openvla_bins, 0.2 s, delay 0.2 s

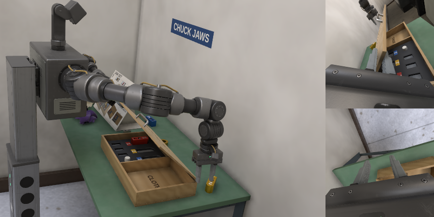R 166 279 1323, -8 96 28, -93 3 -37, 49. L -209 -23 1765, 56 51 -65, -70 72 -3, 14. Base. Camera 880, 12 -93 -35

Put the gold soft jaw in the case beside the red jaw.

139 128 144 124 146 135 129 128 128 128 128 128 128 30 128 128 128
